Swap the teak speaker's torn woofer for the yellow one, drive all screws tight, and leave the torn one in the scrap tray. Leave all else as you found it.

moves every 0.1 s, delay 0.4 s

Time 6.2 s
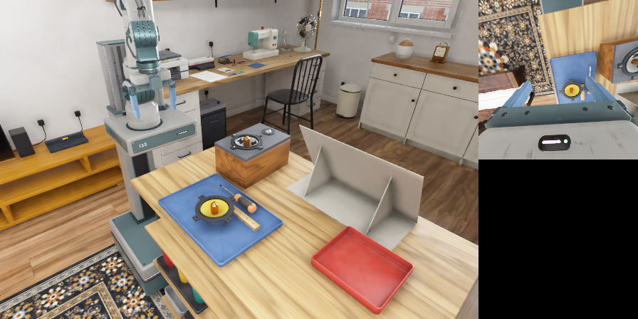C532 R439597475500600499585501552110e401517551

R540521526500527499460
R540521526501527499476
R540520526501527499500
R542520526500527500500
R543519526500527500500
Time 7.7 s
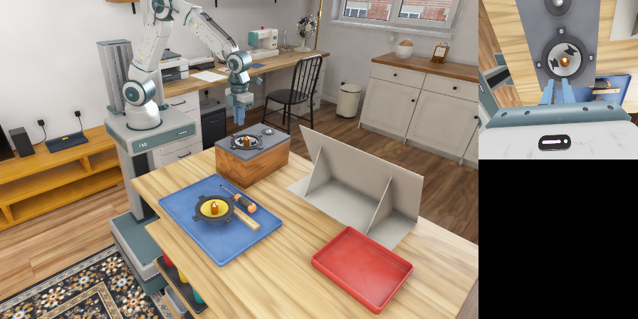C532 R507628519499600501555502417015e438528555

R514512509500521500500
R510510506500515500500
R505506503
R501502499500502499500
hold
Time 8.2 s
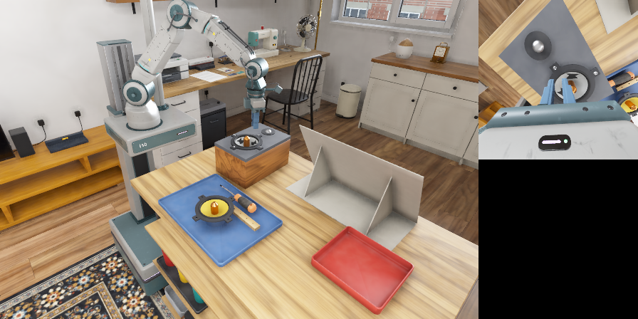C532 R522635528500600501509501400015e449535560

R498500499500500500500
R498502499
R499508498
R499514498
R499515499
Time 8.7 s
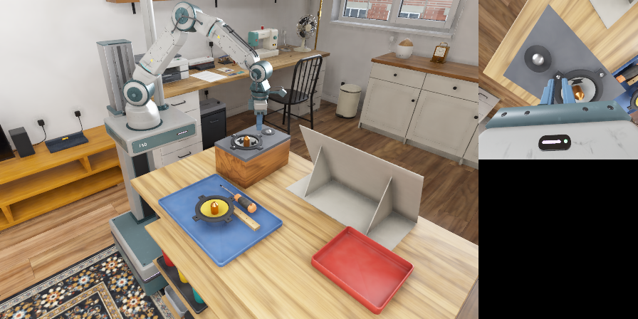C532 R524637529501600501499501400015e450536561

R498512499
R498507499
hold
hold
hold
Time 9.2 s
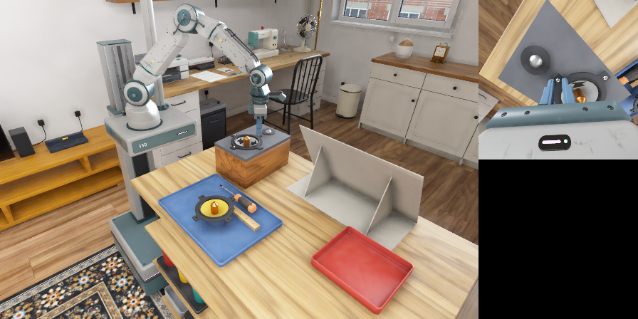C532 R524643529501600501499501400015e452538560

hold
hold
R498501498
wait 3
R499505499
R499508500500497500500
R499506500500477500500
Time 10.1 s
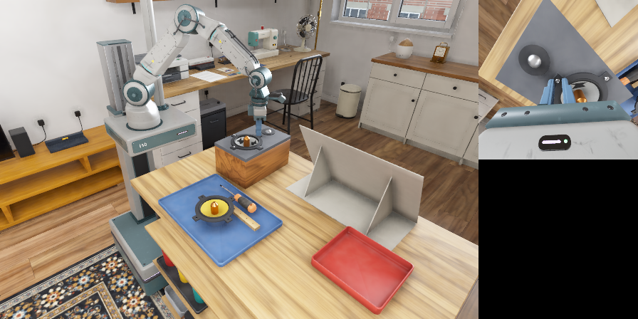C532 R524643529501600501499501400015e452538560

R499502499500456500485
R499502498500447500500
R499502498500445500500
R499502499500445501500
R499502499500445501500
R498502499501445500500
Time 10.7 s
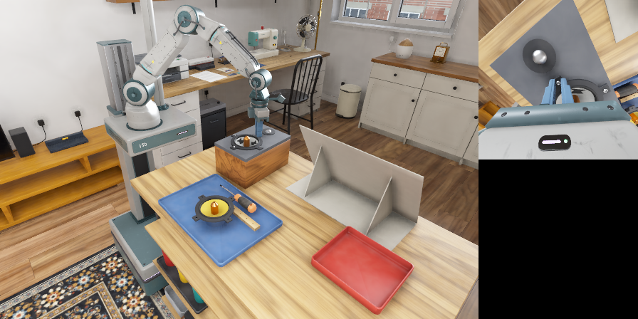C532 R523645529500600501542501409008e451538556

R498502499501445500500
R498501499500445500500
R498501499500446501500
R498502499500446501500
R497502499501445501500
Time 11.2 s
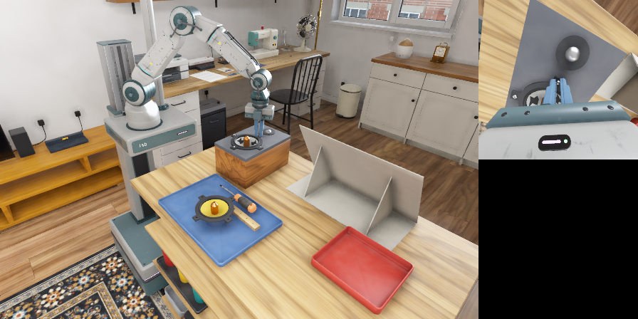C532 R523645528499600500600501491008e449538547

R497502499501445501500
R497502499500445500500
R496502498500445500500
R496502498500445501500
R496502498500446501500
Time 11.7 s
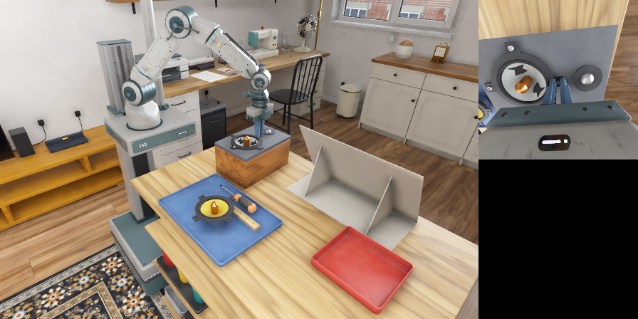C532 R524645528499600499558501581008e446538539

R496502498500446501500
R497502497500445501500
R497502497500445501500
R497502497500446501500
R497502497500446500500
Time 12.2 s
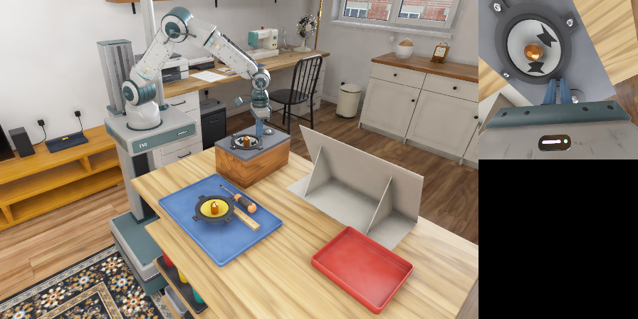C532 R524645528501600499459502591008e444540530

R497502497500445500500
R497502497500445500500
R498502497500445500500
R498502497500445500500
R498502497500446500500
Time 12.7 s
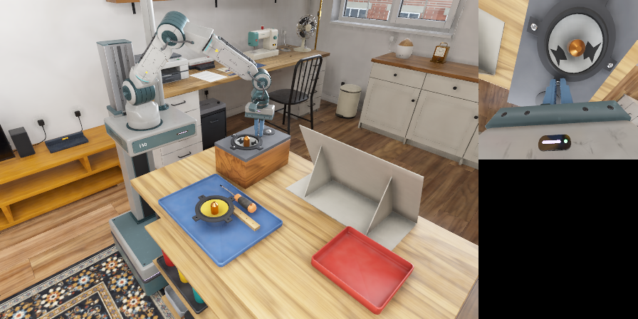C532 R525645529501600500400501500008e442544521

R498502497500450500500
R499502497500468500500
R499502497500493500515
R499502497500522500507
R499502497500544500500
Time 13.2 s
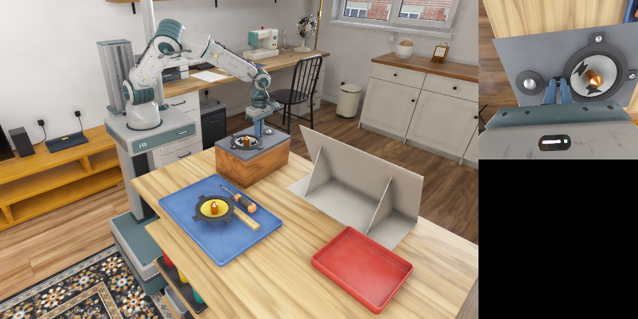C532 R524645529501600501440501420008e440550512

R499503497499554500500
R498502497499557500500
R498502500500556500500
R498502500501555500500e518501520
R499502500501555500500
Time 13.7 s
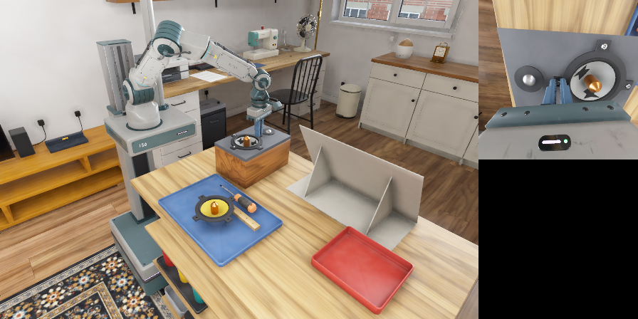C532 R524645529501600501422501437015e441547516

R499502500500555500500
R499502501500555500500
R499502501500555500500
R500502501500555500500
R500502500500555500500
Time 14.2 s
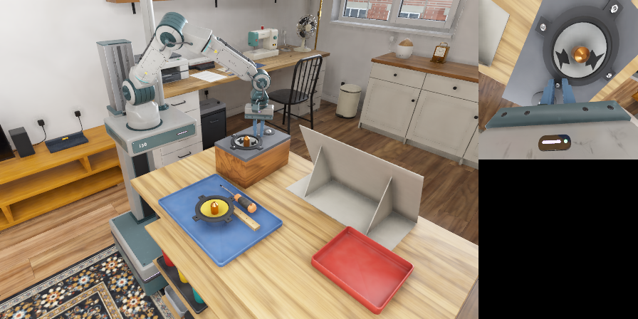C532 R524645527501600499407501537015e442542525

R500502499500555500500
R499502498500555500500
R500502499500554500500
R500502499500554500500
R500502498500555500500
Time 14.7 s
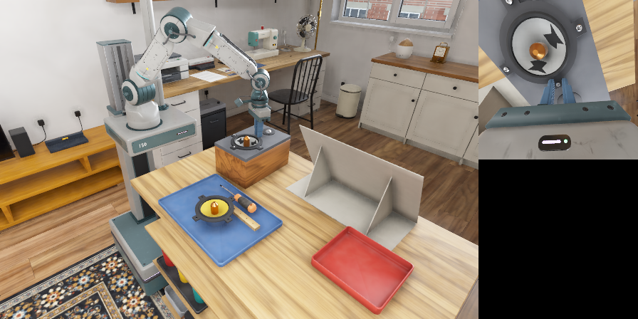C532 R523645528500600499496501600015e445539535

R499502498500555500500
R499502498500555500500
R499502498500555500500
R499502498500555500500
R499502499500555500500
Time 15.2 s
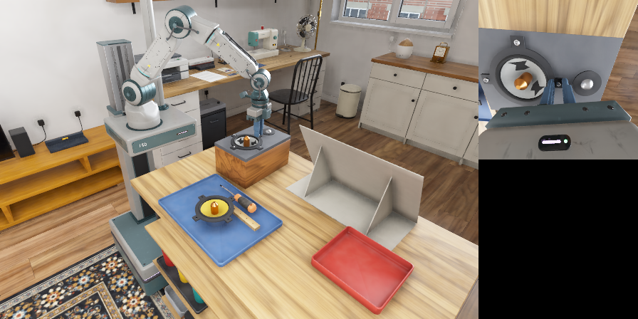C532 R523645528499600500578501563015e448538544

R498502499500555500500
R499502499500554500500
R499502498500554500500
R499502498500555500500
R499502499500555500500
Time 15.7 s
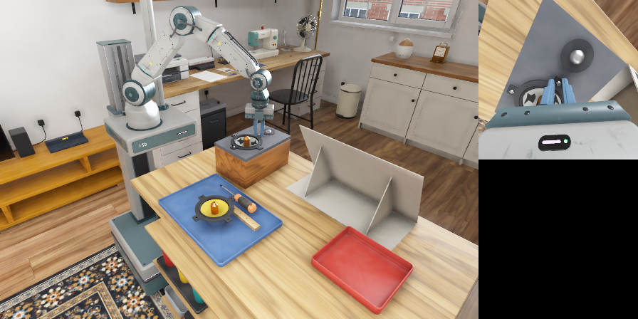C532 R523645529499600501593501464015e450538552

R499502499500551500500e514511519
R498502500500532500500
hold
hold
hold
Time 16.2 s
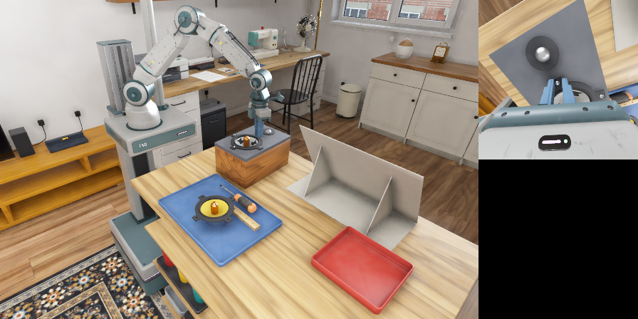C532 R524645529500600501517501401015e453539560

R499501499500477500493
R499501499500453500500
R499501498500445500500
R498501498500445500497
R499501498500445500500
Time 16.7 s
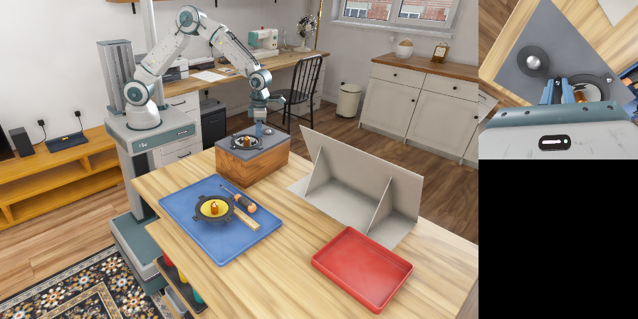C532 R524645529501600501503501400014e453539560

R499501498501445500500
R499501498501445500500
R499501498500445500500
R499501499500445500500
R498501499500446500500
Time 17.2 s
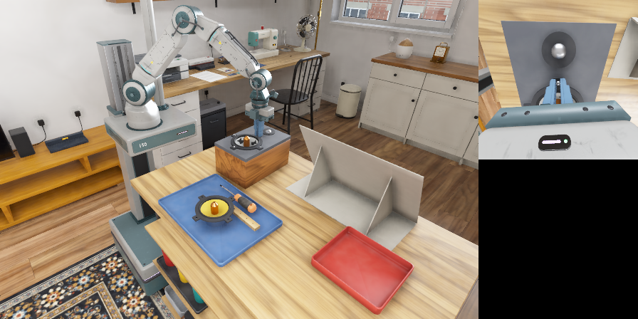C532 R523645529500600500587501451008e450538551

R498501499500446500500
R498500499500445501500
R498500499500445501500
R498500499500445500500
R498500498501445500500
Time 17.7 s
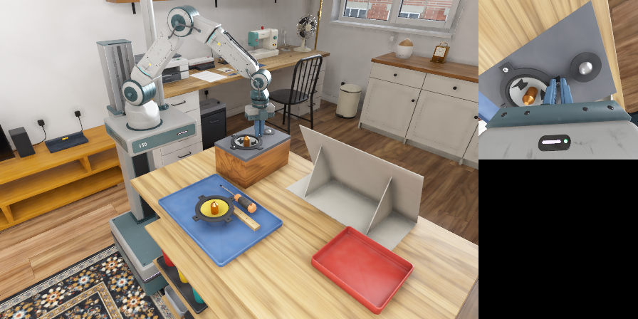C532 R523645528499600500586501550008e447538543

R498500498501446500500
R497500498500446500500
R497500498500445500500
R497500498500445500500
R497500498500445500500
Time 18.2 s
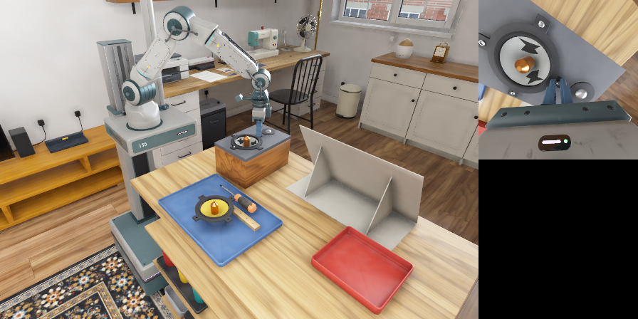C532 R524645528500600499499501600008e445539535

R498500498500445500500e510516486
R498500498500446500500
R498501498500446500500
R498501498500445500500
R498501497500445500500
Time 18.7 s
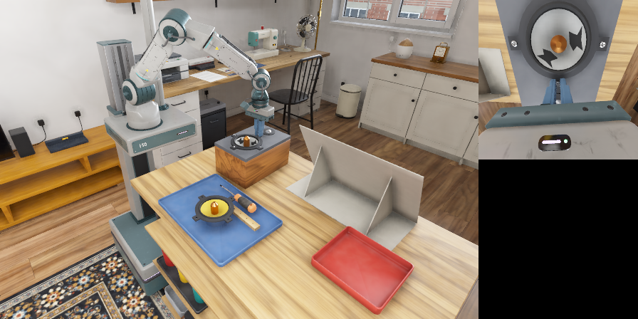C532 R525645528501600499413501550008e442542525

R498500497500445500500
R499500498500446500500
R499500498500450500500
R499500498500468499500
R499500498500492499507
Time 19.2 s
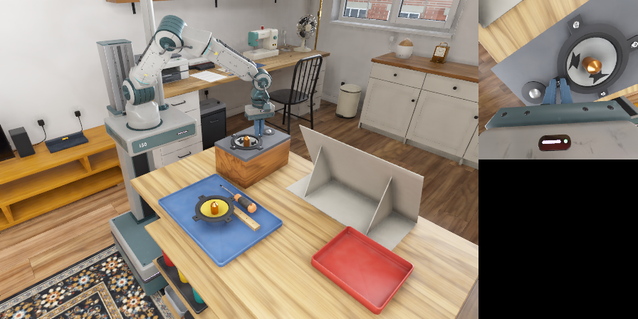C532 R524645529501600500413501450008e440547516

R499500498500522500500
R498501499500545500500
R498501500500554500500e517498521
R499500500500555500500
R499501499500555500500
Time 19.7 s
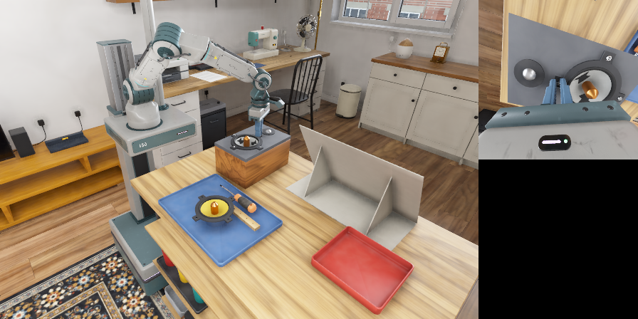C532 R524645529501600501450501413015e440549513

R499501499500555500500
R499500499500554500500
R499500499500554500500
R499500500500555500500
R499501500500555500500
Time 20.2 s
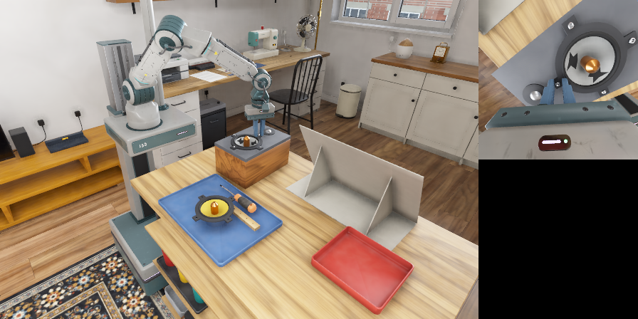C532 R524645528501600499400501507015e442544522

R498500499500554500500
R498500498500554500500
R499500499500555500500
R499501499500555500500
R499501499500555500500
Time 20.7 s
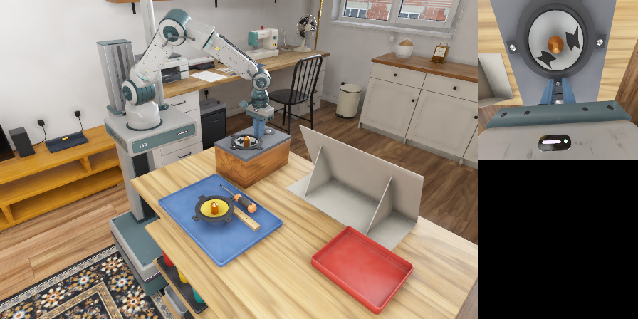C532 R524645528500600499446501584015e444540531

R498501499500555500500
R499501499500554500500
R499501499500554500500
R499501499500555500500
R498501499500555500500
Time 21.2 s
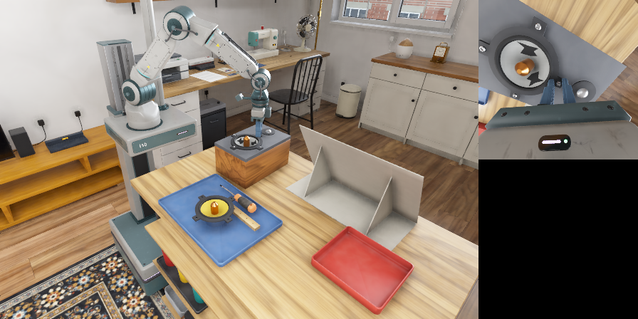C532 R523645528499600499546501589015e447538540

R499501499500554500500
R499501499500554500500
R499501499500555500500
R499501499500555500500
R499501499500555500500
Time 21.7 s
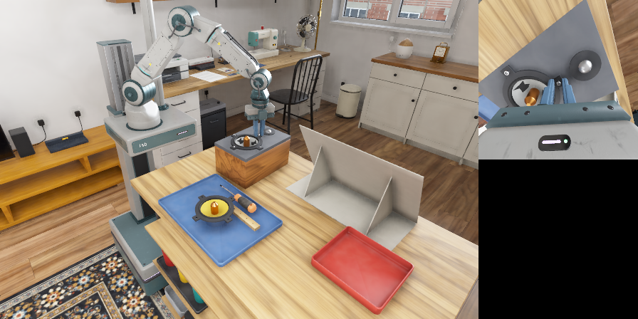C532 R523645528499600500600501505015e449538549

R499501499500555500500
R499500499499554500500
R498500499499550500500e513510519
R498501499500532500500
hold
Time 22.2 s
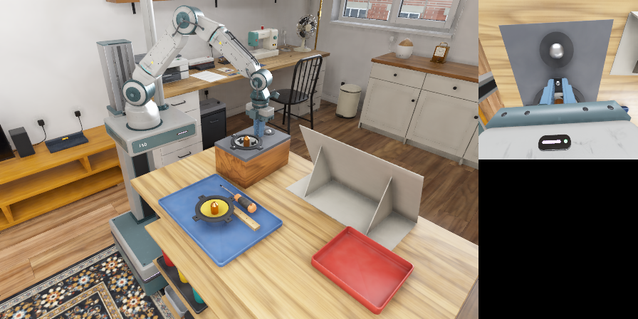C532 R524645529500600502545502411015e452539557

R499501499
hold
hold
hold
R499501499500477499493
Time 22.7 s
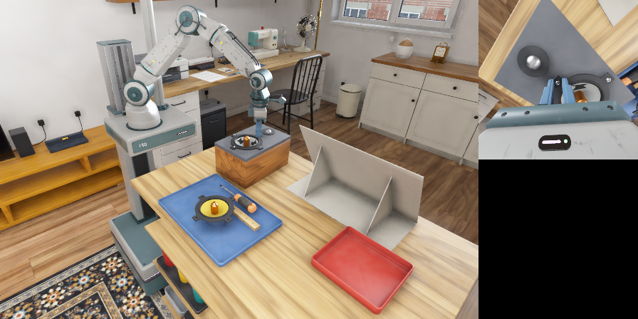C532 R524645529500600501498501400015e453539561

R499501499500454499500
R499501499500446500500
R498501499500445500497
R499501499500445500500
R499501499500445500500
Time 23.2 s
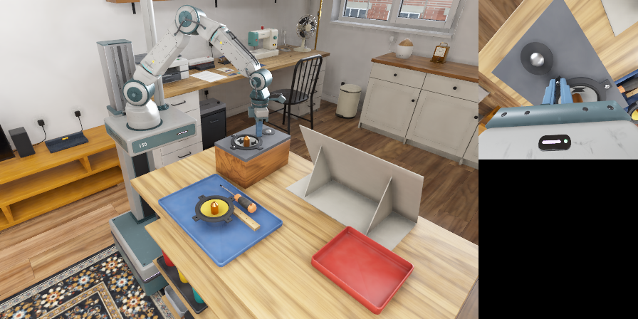C532 R524645529501600501532501405009e452538558

R498501499501445500500
R498501499501445501500
R498501499500446501500
R498501499500446500500
R498501499500445500500
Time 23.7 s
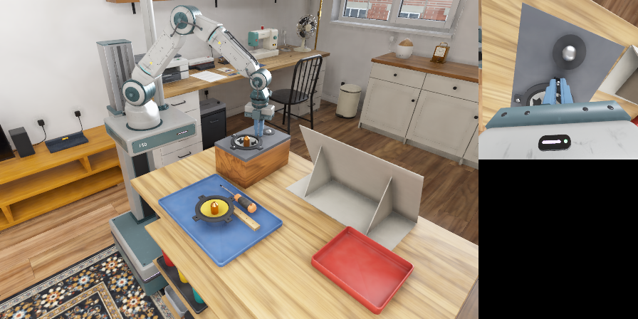C532 R523645529500600500598500481008e449537550

R498500499500445500500
R498500499501445500500
R498500499501445501500
R498500499500446501500
R498500499500446500500
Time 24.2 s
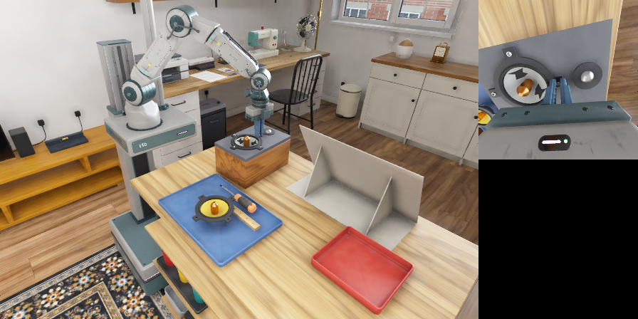C532 R523645528499600499566501575008e447538542

R498500499500445500500
R498501499500445500500
R498501499500445500500
R498501499500445500500
R498501498500446500500
